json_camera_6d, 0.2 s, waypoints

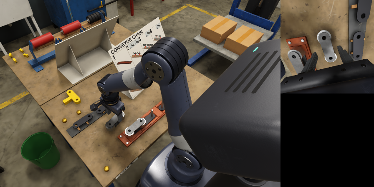R -125 108 940, 1 64 77, -79 -47 40, 62. Base. Camera 858, 0 -64 -77
{"arm": {"position": [-0.125, 0.108, 0.940], "rotation": [-0.616, 0.608, -0.500, -0.788, -0.470, 0.399], "gripper": 0.062}, "base": [0.000, 0.000, 0.000]}

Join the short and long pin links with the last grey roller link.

{"arm": {"position": [-0.125, 0.116, 0.951], "rotation": [-0.616, 0.609, -0.500, -0.788, -0.470, 0.399], "gripper": 0.062}, "base": [0.000, 0.000, 0.000]}
